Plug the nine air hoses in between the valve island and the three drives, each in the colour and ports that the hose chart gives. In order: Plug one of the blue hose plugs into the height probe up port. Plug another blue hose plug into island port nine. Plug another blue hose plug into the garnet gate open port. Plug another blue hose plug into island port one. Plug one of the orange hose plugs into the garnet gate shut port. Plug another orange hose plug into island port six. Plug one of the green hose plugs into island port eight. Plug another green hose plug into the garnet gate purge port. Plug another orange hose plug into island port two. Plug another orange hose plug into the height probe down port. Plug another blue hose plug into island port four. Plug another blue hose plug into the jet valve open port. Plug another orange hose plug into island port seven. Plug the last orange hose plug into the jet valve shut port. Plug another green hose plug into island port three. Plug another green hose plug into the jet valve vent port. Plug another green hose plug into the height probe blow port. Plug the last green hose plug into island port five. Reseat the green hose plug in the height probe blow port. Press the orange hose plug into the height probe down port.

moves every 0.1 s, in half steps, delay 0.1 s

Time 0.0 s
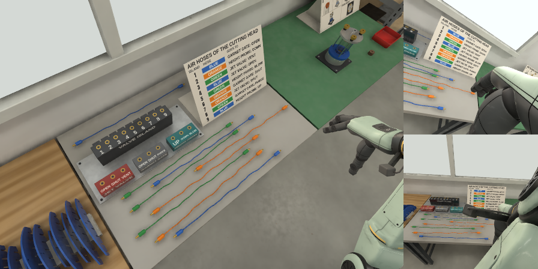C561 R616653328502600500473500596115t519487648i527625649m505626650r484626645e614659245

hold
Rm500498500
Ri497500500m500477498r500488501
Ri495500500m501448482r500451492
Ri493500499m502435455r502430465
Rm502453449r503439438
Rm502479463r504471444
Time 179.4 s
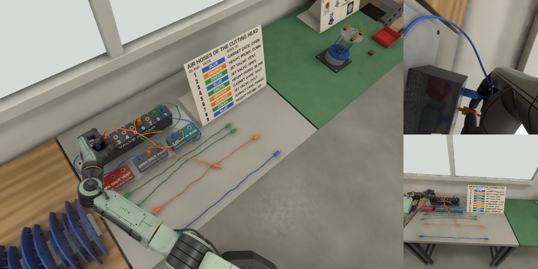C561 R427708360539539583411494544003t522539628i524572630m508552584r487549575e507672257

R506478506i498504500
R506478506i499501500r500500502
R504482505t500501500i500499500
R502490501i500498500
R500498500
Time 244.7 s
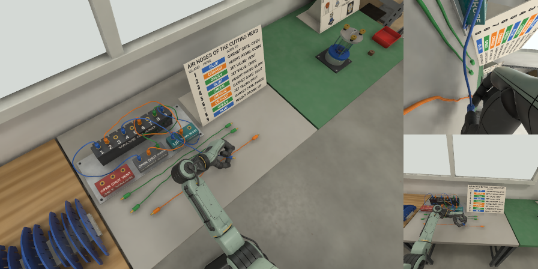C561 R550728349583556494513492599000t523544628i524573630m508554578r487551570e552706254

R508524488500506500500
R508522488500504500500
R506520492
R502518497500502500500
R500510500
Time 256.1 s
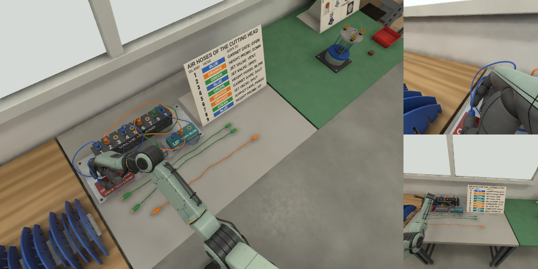C561 R425718318459581459425496566008t522537629i523576631m508552589r487549579e533691265

R500496500
hold
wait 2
Rt500502500i501496500
R500500500t500504500i501495500
Ri501494500
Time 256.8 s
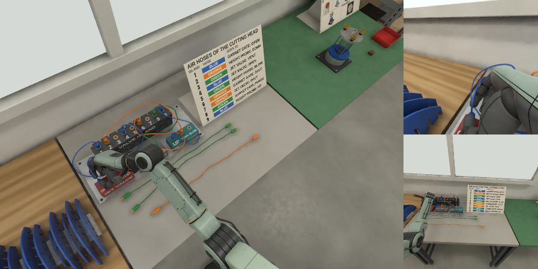C561 R425717319459581459425496566005t523539629i524574631m508552589r487549579e533691265

Ri500495500
Rt500503500
hold
Rt499500500
Rt500502498i501496498m500500499
R498502499t500506496i501492496m500500496r500500497
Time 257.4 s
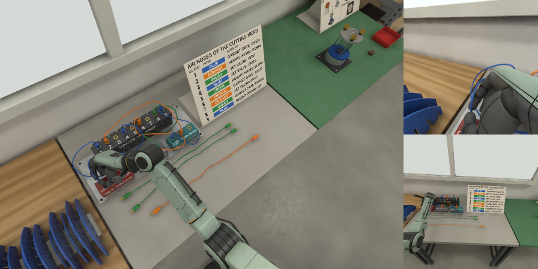C561 R425717319459581459425496566000t523543629i524568631m508552589r487549579e533691265

R498504499t501508495i502490495r500500496
R500504500t501507497i502492497m500500496
Rt500502501i500503501m500500503r500500503
R499504502i499504501m500500503
R497506501t499503501i498505501m500500504
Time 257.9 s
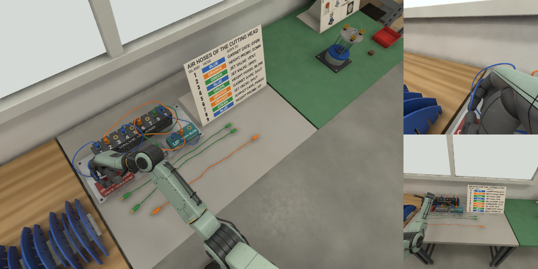C561 R425717318459581459425496566000t523544628i526565630m508552585r487549576e533691265

R498508499r500500501
R498512499
R498520499t500503499
R499528497
R499534497
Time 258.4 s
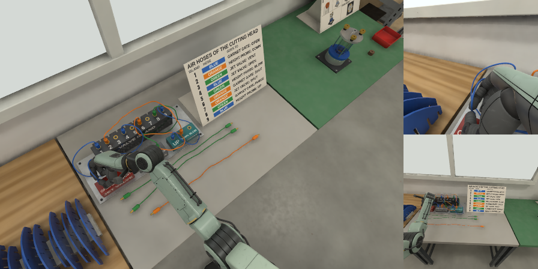C561 R424718318458581459425495566000t522544630i525568629m508552589r487549580e533691265

R498538496t501505497i500498500m500500499r500500499
R498538496t501509495i501496499m500500496r500500496
Rt501513493i501492498
R499526497t501517491i501490498m500500496r500500496
R500508500t502519490i502490497m500500496r500500497
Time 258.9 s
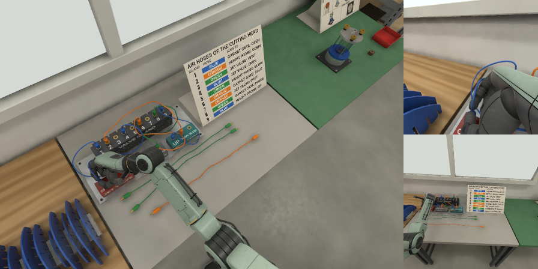C561 R424720318458581459425495566000t523543629i526565626m508552586r487549576e533691265

R502498501t502518490i501491497m500500496r500500497
R500498500t502516491i501493497m500500496r500500497
R499496502t501512493i500495499m500500496r500501497
Rt501510495i500498500m500500496r500501497
Rt501508496i500499501m500500497r500501497
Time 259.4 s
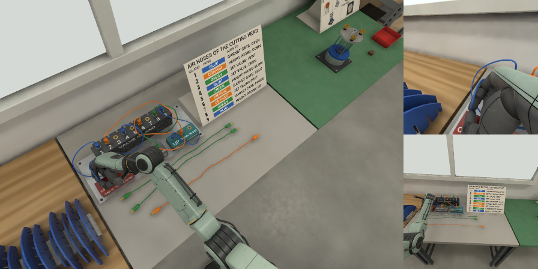C561 R425720318459581459425496566000t523544630i526564628m508553579r487549571e533691265

R499500502t500507497i499500501m500501498r500501497
R499498502t500503498i499503501m500501500r500500499
R499496502t500492501i498513503m500500506r500499505
R502482504t499480501i498517503m500501509r500499506
R506466506t499479501i497521502m500501509r500499507
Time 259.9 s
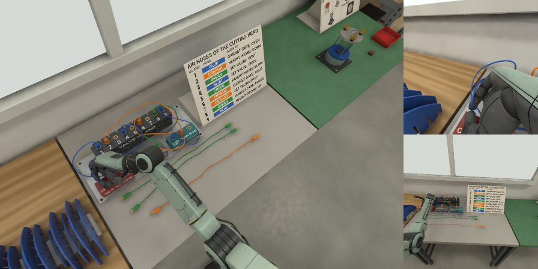C561 R425719318459581459425496566000t522544630i524570630m508553578r487550570e533691265

R510444509501500498500t499485500i498517500m500500507r500499507
R512424511501502498500t500493500i498514500
R518412502501504498500t500497500
R525410488502506497500
R541434465502506494500i500498500
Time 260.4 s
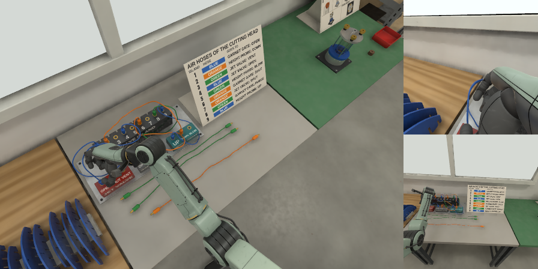C561 R428703320459582460427496568033t521522631i521595632m508553589r487548579e532689267

R554462445503506492500i501496500
R565486435503508492500i501495500
R573500431501508491500
R575514435501508491500
R577526443501508491500
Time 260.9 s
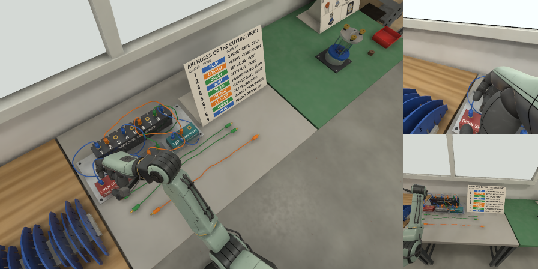C561 R443693306460585466433498574032t521521631i522591632m508553589r487548580e539699258

R577542458501506491500
R576558474501506491500
R573568492501508491500
R569572505501508491500
R564574509502506494500
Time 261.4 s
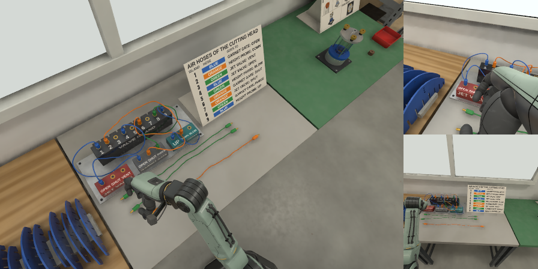C561 R464705297464589472439500579031t521521631i522591632m508553589r487548580e554711244

R557576509502506494500
R546574507502506494500
R533568505501504496500
R519558503502504497500
R507546500
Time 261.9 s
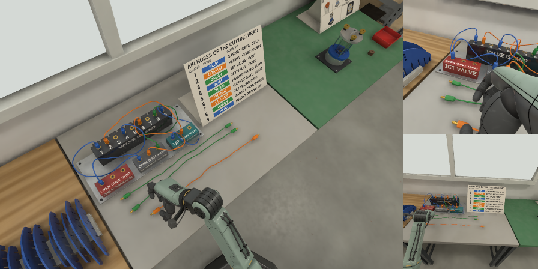C561 R478725299466591475444502582031t521521631i522591632m508553589r487548580e566716233

R501532498
hold
R500502500500500500500
hold
hold
R498504499t500503498i500497498
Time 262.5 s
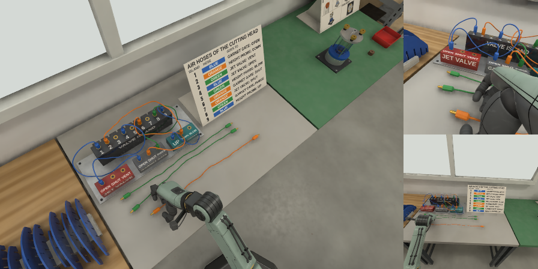C561 R479733300467591476444502583031t521521631i522591632m508553589r487548580e569717230

R495510497500498500500t501507498i501493498
R491516492t501510498i501490499
R488522489t501509499i502490500
R491522492i500495500
R496518495t500505500i500495500
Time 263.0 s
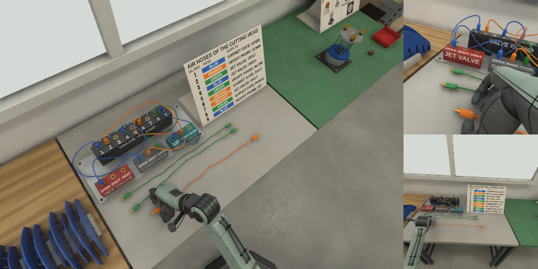C561 R477737298467591476443502582016t522532629i523580631m508553589r487548580e569717229

Rt500496499i500498499
R499506497t500502498i501492497m500500498r500501498
R498506499t501509496i503486494m500499496r500500496
Rt501514495i503485493
Rt501512497i502490497m500500496r500500496
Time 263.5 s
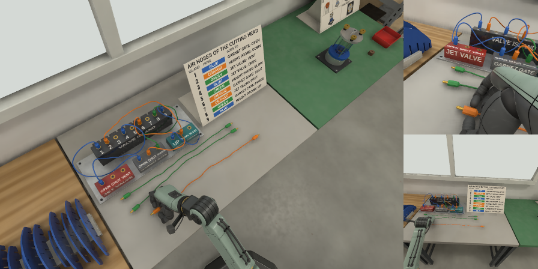C561 R477738297467591476444502583008t523535627i525571627m508553587r487549578e570717228

Rt500505499i500495500m500500496r500500497
Rt499500501i499499501m500500496r500500497
R500502500t499498501i499500501m500500496r500501497
R500504500t499499500i500499500m500500496r500501497
Rt500501500m500500496r500501497
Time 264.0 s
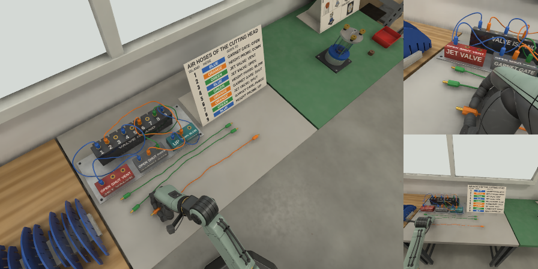C561 R477738298467591476444502583002t523539627i525568628m508552581r487549572e570717228

R500506500t500502500i501497499m500500497r500501497
Rm500501497r500501497
Rt500505500i501494499r500501498
Rm500501499r500502499
Ri500494498
